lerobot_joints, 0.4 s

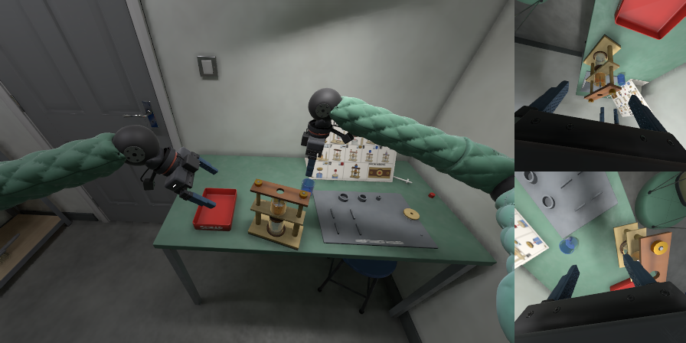R joints 70 56 -63 121 85 -104 -1, 655 -257 276, 0 0 -100, -89 45 0, 80. L joints 73 57 -72 136 90 -58 -19, 559 70 304, 9 -65 -75, 99 -3 15, 109. Torso joints 681. Base. Camera 147 -10 690, 76 -9 -64, -12 -99 0
{"right_j1.pos": 69.9, "right_j2.pos": 55.6, "right_j3.pos": -63.4, "right_j4.pos": 121.3, "right_j5.pos": 85.1, "right_j6.pos": -103.7, "right_j7.pos": -0.8, "right_grip.pos": 73, "left_j1.pos": 73.4, "left_j2.pos": 57.2, "left_j3.pos": -72.2, "left_j4.pos": 135.9, "left_j5.pos": 89.9, "left_j6.pos": -57.7, "left_j7.pos": -18.8, "left_grip.pos": 99, "t1.pos": 680.6, "forward.pos": 0.0, "left.pos": 0.0, "turn_left.pos": 0.0}

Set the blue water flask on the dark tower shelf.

{"right_j1.pos": 67.3, "right_j2.pos": 55.0, "right_j3.pos": -64.2, "right_j4.pos": 112.9, "right_j5.pos": 80.3, "right_j6.pos": -100.8, "right_j7.pos": 3.9, "right_grip.pos": 76, "left_j1.pos": 73.4, "left_j2.pos": 57.3, "left_j3.pos": -72.1, "left_j4.pos": 135.9, "left_j5.pos": 89.9, "left_j6.pos": -57.7, "left_j7.pos": -18.8, "left_grip.pos": 99, "t1.pos": 680.6, "forward.pos": 0.0, "left.pos": 0.0, "turn_left.pos": 0.0}
